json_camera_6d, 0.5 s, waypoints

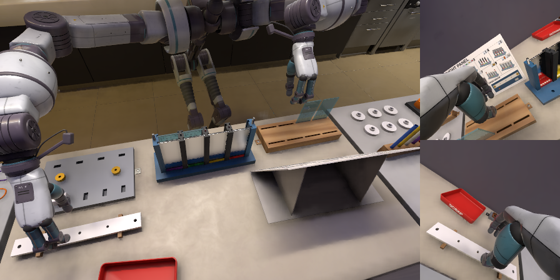R -380 213 550, -1 65 76, 23 74 -63, 59, tips 22 19 153, 30 98 155, 5 98 154. L 291 -157 744, -1 67 75, -24 -73 65, 23, tips 21 -37 153, 30 -80 155, 6 -80 155. Camera 669, 2 -63 -78
{"right": {"position": [-0.380, 0.213, 0.550], "rotation": [0.972, -0.170, 0.160, 0.233, 0.740, -0.631], "gripper": 0.059, "thumb": [0.022, 0.019, 0.153], "index": [0.030, 0.098, 0.155], "middle": [0.005, 0.098, 0.154]}, "left": {"position": [0.291, -0.157, 0.744], "rotation": [-0.971, 0.173, -0.165, -0.239, -0.725, 0.646], "gripper": 0.023, "thumb": [0.021, -0.037, 0.153], "index": [0.030, -0.080, 0.155], "middle": [0.006, -0.080, 0.155]}}

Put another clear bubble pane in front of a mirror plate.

{"right": {"position": [-0.380, 0.213, 0.549], "rotation": [0.972, -0.170, 0.160, 0.233, 0.739, -0.632], "gripper": 0.059, "thumb": [0.022, 0.018, 0.153], "index": [0.030, 0.098, 0.155], "middle": [0.005, 0.098, 0.154]}, "left": {"position": [0.394, -0.168, 0.800], "rotation": [-0.971, 0.175, -0.165, -0.240, -0.726, 0.644], "gripper": 0.023, "thumb": [0.022, -0.037, 0.153], "index": [0.030, -0.080, 0.155], "middle": [0.006, -0.079, 0.155]}}
